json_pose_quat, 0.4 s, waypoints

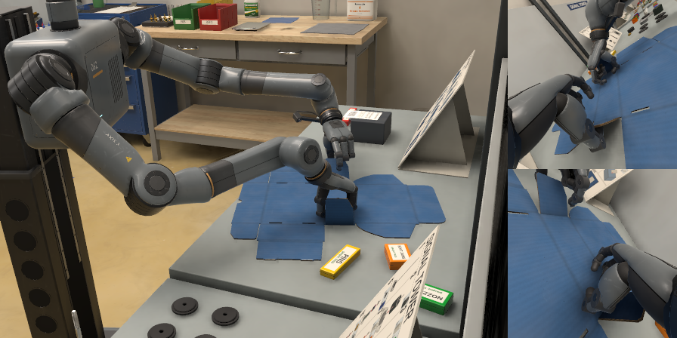R 661 -3 802, 0 1 -100, 87 50 1, 19, tips 17 22 108, 26 71 109, 6 44 75, -13 40 67. L 670 179 846, 11 -33 -94, -30 89 -34, 38, tips 17 -9 113, 27 -83 115, 6 -44 75, -13 -40 66. Base. Camera 619 -1231 1477, -12 91 -41, 99 11 -5
{"right": {"position": [0.661, -0.003, 0.802], "rotation": [0.000, 0.501, 0.865, 0.004], "gripper": 0.019, "thumb": [0.017, 0.022, 0.108], "index": [0.026, 0.071, 0.109], "middle": [0.006, 0.044, 0.075], "ring": [-0.013, 0.040, 0.067]}, "left": {"position": [0.670, 0.179, 0.846], "rotation": [0.030, -0.162, 0.971, -0.172], "gripper": 0.038, "thumb": [0.017, -0.009, 0.113], "index": [0.027, -0.083, 0.115], "middle": [0.006, -0.044, 0.075], "ring": [-0.013, -0.040, 0.066]}, "base": [0.000, 0.000, 0.000]}

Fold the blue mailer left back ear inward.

{"right": {"position": [0.660, -0.004, 0.788], "rotation": [-0.003, 0.503, 0.864, -0.001], "gripper": 0.025, "thumb": [0.018, 0.019, 0.110], "index": [0.027, 0.076, 0.112], "ring": [-0.013, 0.040, 0.068]}, "left": {"position": [0.670, 0.132, 0.859], "rotation": [0.021, -0.110, 0.978, -0.174], "gripper": 0.037, "thumb": [0.017, -0.011, 0.113], "index": [0.028, -0.083, 0.115], "middle": [0.006, -0.043, 0.075], "ring": [-0.013, -0.040, 0.067]}, "base": [0.000, 0.000, -0.001]}
